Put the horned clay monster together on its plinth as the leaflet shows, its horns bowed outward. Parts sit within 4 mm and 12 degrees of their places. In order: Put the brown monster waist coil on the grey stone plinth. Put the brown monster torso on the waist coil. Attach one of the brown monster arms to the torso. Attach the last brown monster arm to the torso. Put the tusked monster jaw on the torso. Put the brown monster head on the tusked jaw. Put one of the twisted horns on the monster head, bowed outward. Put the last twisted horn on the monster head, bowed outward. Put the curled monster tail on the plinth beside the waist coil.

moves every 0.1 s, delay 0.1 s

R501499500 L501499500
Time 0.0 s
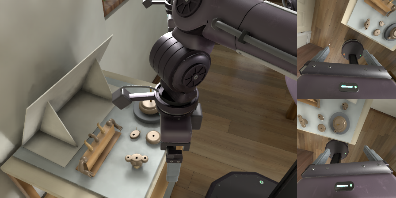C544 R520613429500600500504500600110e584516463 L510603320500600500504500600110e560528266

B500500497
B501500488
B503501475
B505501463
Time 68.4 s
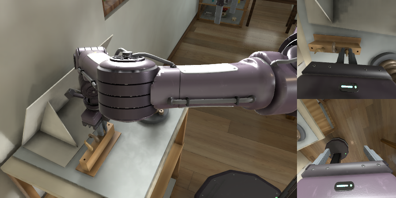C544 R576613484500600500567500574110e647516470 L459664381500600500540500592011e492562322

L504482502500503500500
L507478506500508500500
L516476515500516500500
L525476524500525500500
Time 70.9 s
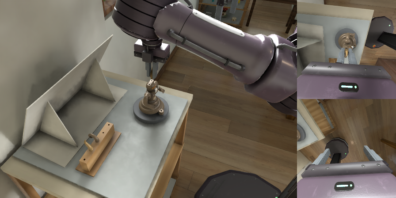C544 R576613484500600500567500574110e647516470 L502637422500600499592500460011e498543352

L501503499
L501502499
L501501499
L501501498
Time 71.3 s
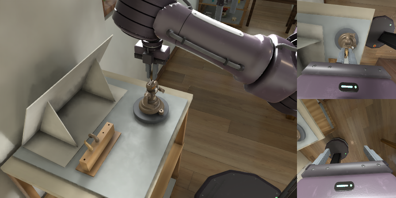C544 R576613484500600500567500574110e647516470 L502639423499600499592500460011e498544353

L500502498
L500502499
L500502499
L501502499
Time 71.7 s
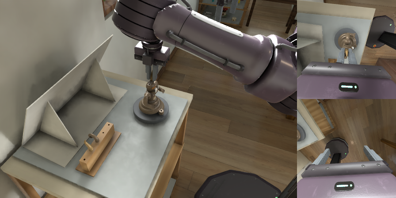C544 R576613484500600500567500574110e647516470 L501640422499600499592500460011e498544353

L501502499
L501502499
hold
hold
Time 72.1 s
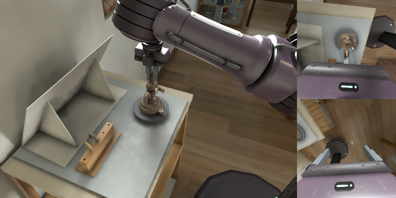C544 R576613484500600500567500574110e647516470 L502641422499600499592500460011e498545353

L501500499
hold
hold
hold
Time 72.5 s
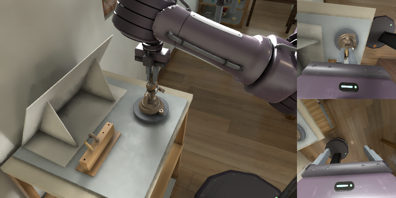C544 R576613484500600500567500574110e647516470 L502642422499600499592500460011e498545353

L500500498
hold
L500500498
L500500498
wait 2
L500500498500500500514
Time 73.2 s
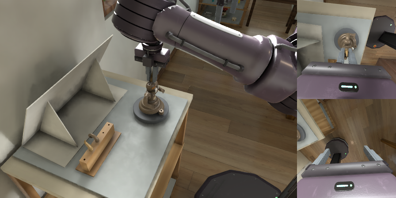C544 R576613484500600500567500574110e647516470 L502642422499600499592500460011e498545353

L500500499500500500511
hold
hold
hold
hold
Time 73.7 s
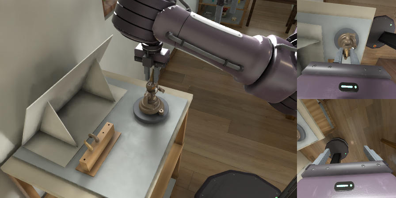C544 R576613484500600500567500574110e647516470 L501642422499600499592500460022e497545353

L501495499
L501486499e503492500
L500475498e504486497
L500465498e505483495
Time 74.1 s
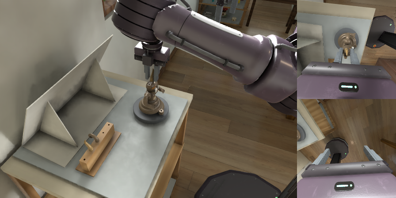C544 R576613484500600500567500574110e647516470 L501639422499600499592500460022e498544353

L492470489499508500500e504485490
L480489473498520501500e500492481
L471504463498526502500e497497475
L468510460498528502500e496500474
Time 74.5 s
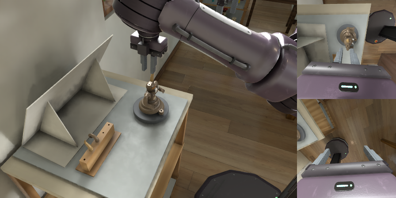C544 R577613484500600500567500574110e647516470 L497629417498600498585500447022e499537346

L468513459497529502500e497501474
L469513460498529502500e498502474
L470512461498529503500e498505472
L469512463499529504500e496513470
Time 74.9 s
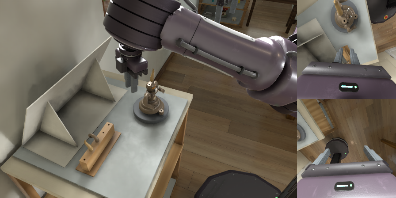C544 R576613484500600500567500574110e647516470 L482634399494600496554500416022e498538333

L469513462499529503500e496520466
L469513461499529503500e498522465
L469513461499529504500e500527464
L470512463500529504500e503528464
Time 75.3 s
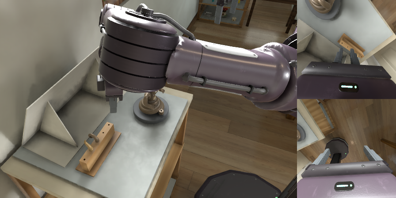C544 R576613484500600500567500574110e647516470 L468640383489599499512500401022e496545317

L471512465500527503500e506526466
L474512468500525503500e507521473
L480513474500520503500e506519480
L489512485500512502500e503516489
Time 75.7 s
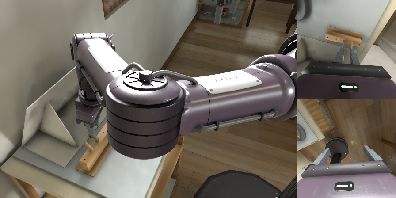C544 R576613484500600500567500574110e647516470 L455646367485599505471500404022e499557301

L496509493500506501500
L499503498
hold
hold
